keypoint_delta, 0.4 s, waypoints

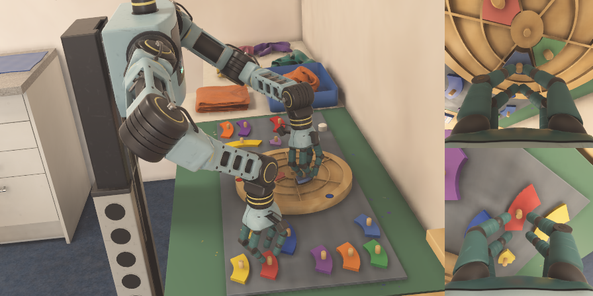R 20 766 971, 0 100 0, -85 0 -53, 23, tips 19 -20 131, 19 19 131, -19 20 131, -19 -19 131. L 166 738 1269, 7 99 -14, 73 4 68, 8, tips 19 12 131, 19 -12 131, -19 -7 130, -19 7 130. Base. Camera 812, -5 45 89, 99 10 0

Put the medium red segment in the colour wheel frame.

R500507500490499493509499505t500505500i500494500m500494500r500505500 L498508505492501497503501507t500498500i500504498m500498501r500501501 B500500500
